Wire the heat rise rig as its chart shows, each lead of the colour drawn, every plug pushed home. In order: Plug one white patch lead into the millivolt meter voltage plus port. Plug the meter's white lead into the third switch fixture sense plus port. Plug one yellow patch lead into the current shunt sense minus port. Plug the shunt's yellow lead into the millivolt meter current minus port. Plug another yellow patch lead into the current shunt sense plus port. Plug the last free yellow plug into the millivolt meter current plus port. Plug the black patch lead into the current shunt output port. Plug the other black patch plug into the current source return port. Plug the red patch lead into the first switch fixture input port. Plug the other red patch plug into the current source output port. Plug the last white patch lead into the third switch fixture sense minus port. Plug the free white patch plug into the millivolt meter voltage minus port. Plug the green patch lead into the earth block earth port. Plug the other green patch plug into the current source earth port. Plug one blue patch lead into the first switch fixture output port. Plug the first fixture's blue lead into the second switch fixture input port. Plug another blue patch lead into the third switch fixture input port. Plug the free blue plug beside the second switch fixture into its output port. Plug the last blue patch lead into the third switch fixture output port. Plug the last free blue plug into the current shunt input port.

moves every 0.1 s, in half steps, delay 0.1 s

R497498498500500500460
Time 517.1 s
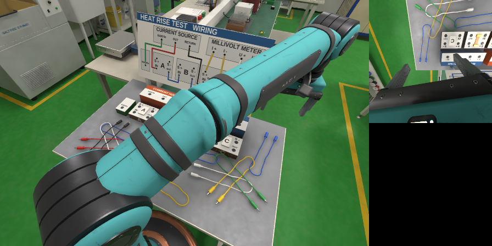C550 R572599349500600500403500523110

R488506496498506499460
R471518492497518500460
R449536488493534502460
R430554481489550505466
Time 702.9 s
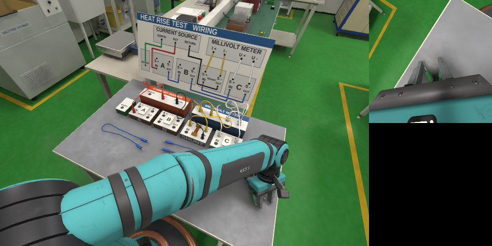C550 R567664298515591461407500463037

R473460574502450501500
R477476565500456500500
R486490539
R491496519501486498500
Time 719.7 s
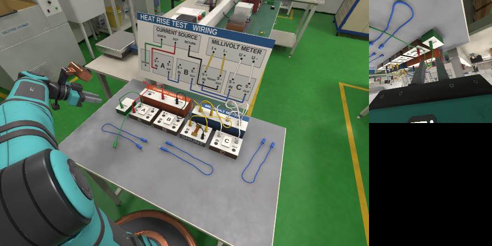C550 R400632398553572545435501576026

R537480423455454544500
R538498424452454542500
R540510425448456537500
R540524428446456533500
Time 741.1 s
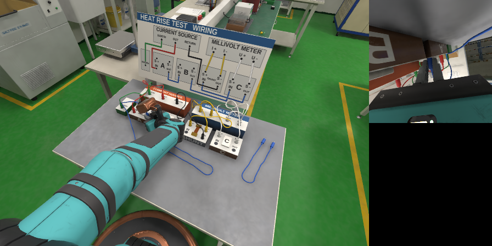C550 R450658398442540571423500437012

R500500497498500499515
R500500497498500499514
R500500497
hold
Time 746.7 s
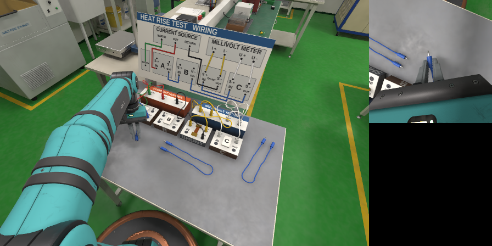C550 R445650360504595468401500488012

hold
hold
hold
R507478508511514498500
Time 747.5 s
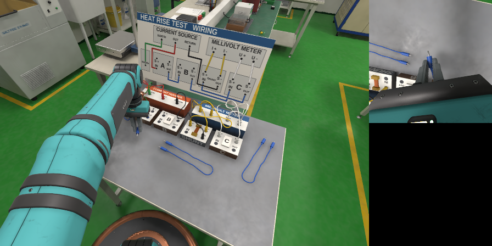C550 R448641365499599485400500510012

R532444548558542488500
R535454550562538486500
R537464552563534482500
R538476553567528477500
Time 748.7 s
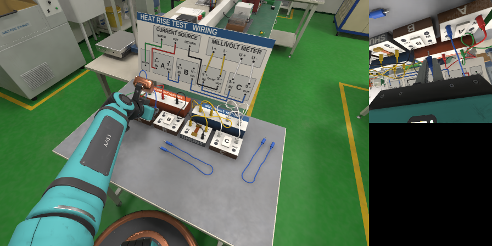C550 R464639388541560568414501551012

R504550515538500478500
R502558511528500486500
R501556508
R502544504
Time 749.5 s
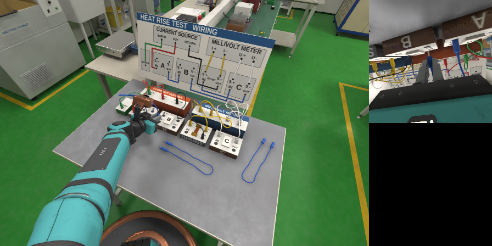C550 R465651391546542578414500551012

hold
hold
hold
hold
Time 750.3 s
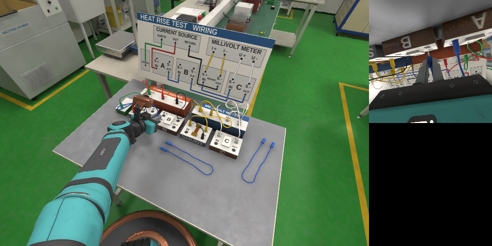C550 R465651391546542578414500551012

hold
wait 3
R500506497
R500514497
R500516497
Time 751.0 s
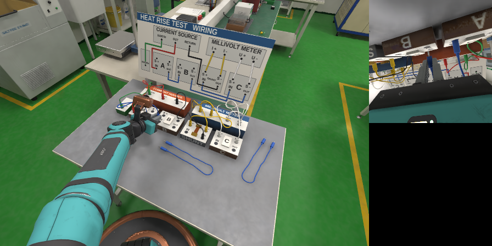C550 R465652391546542578414500551012

R500514497
R500510497
R498508499
R501506498
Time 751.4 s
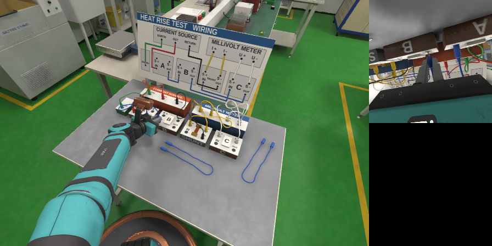C550 R465654391546542578414500551012

hold
R501504498
R500504497
hold
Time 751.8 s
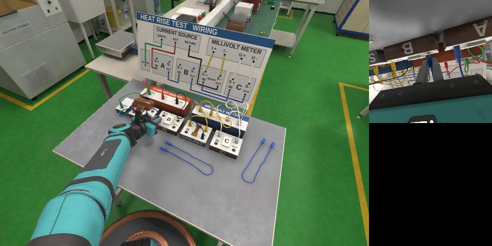C550 R465655391546542578414500551012

hold
hold
hold
R500508497
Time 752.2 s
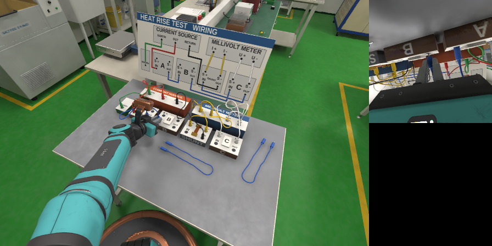C550 R465655391546542578414500551012

R500516497
R501522498
R500526500
hold
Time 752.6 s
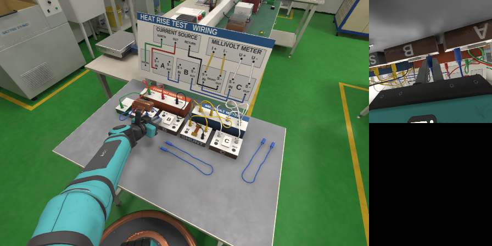C550 R465657391546541578414500551012

hold
R500508500
R500502497
hold
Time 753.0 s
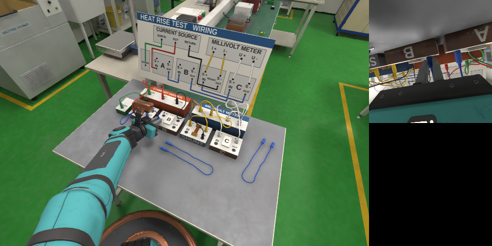C550 R465657391547541579414500551012

R500500497
hold
hold
hold
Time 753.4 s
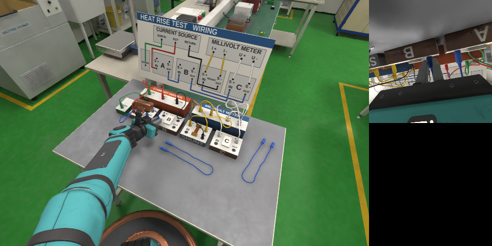C550 R465657391546542578414500551012

R500500497500500500515
R500500497500500500514
hold
hold
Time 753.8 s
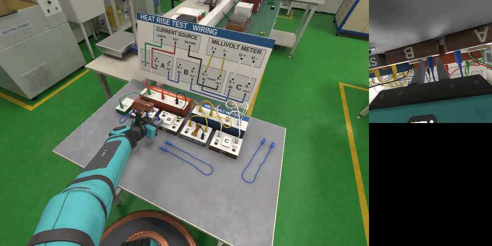C550 R465657391546542578414500551026

R494492488
R482480467
R466458438499502502500
R452434410
R451416407490512507500
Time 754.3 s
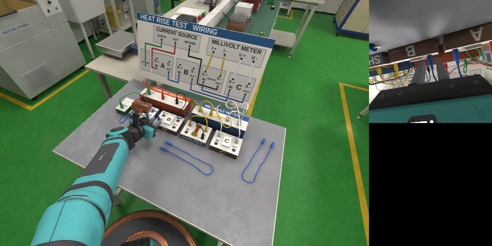C550 R462654385547542578414500551026

R464408427477526515500
R478408452467540525500
R489414467459548532500
R497418473460550538500
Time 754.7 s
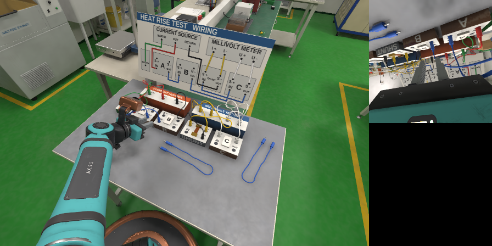C550 R457639374553554565423499563026

R506422475461552540500
R516428472464552543500
R524434468467552545500
R533446462470552548500
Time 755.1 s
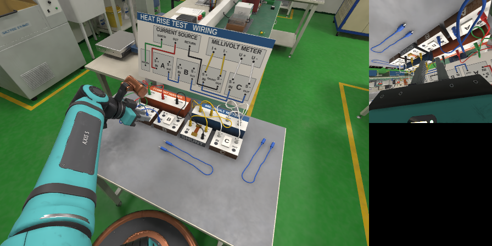C550 R458627370552577537444499583026

R543462457475552548500
R549484457479554549500
R551508458482554551500
R548528461487554552500
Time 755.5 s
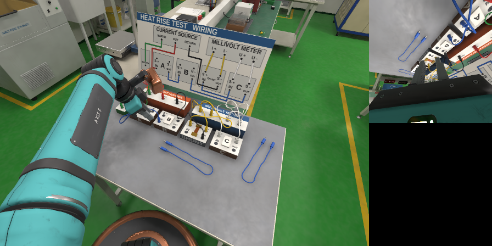C550 R464622363535593512470499595026

R542544466491552553500
R537554470494552552500
R532560474498552553500
R528566476501552553500
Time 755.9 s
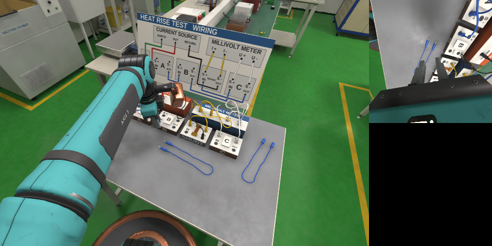C550 R471629358508600501499499600026

R524570480507552552500
R519576484511552550500
R517582487515552551500
R514586491515546543500
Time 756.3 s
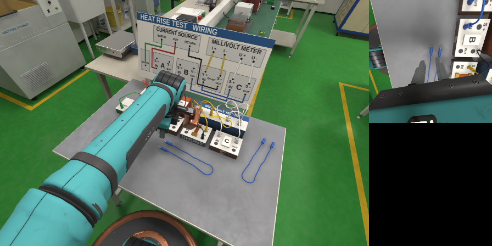C550 R475641355479598506528500596026

R511588491514536535500
R508578493509524521500
R503562492
R501540496
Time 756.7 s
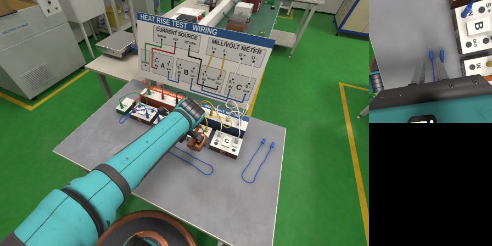C550 R477655354463591519546501589026

R500524497
hold
R500504497
hold
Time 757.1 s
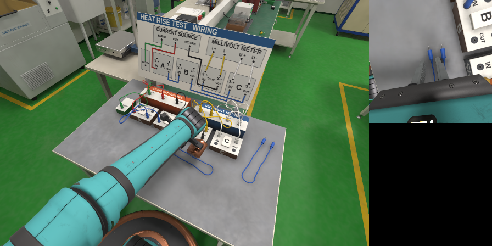C550 R477660354463591519547501588026

hold
hold
R489518502500502500500
R480536507500504500500
R475546511
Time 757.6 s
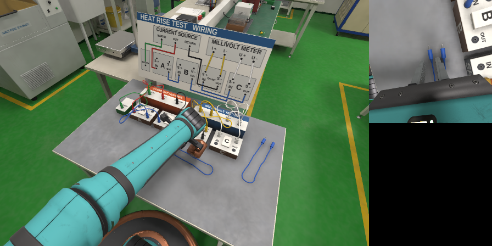C550 R476661354463591520548500588026

R476540512
R482530507
R489518505
hold
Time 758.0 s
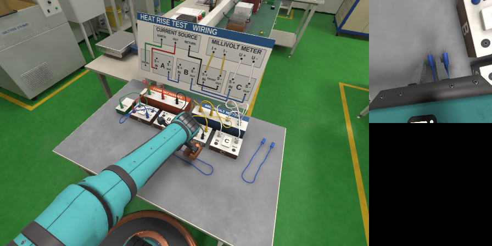C550 R473667355463591520549501587026

hold
hold
R498500499501500498474
hold
hold
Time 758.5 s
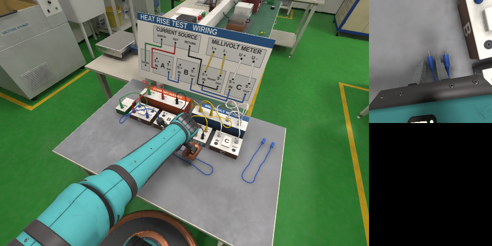C550 R472668356464591520549500587016

hold
R498488499
R498466499
R503438500496494492500
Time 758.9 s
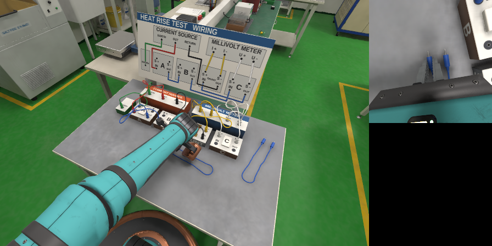C550 R472667356464591520549500587012

R511412498490486480500
R518402499485480469500
R521406498485478467500
R520426500488482472500
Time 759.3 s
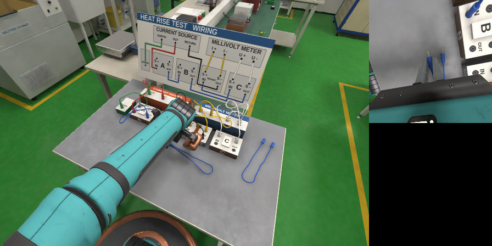C550 R474653356475596512541500591012

R513456499493488482500
R506478499496494492500
hold
hold
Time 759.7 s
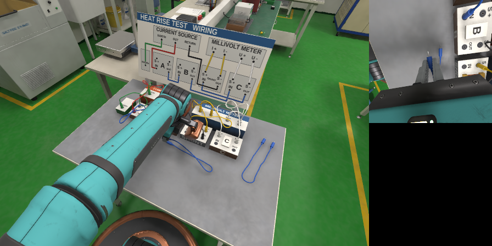C550 R476648356482598507536500593012

hold
R513472499495492486500
R528446498491482471500
R544422500487472456500
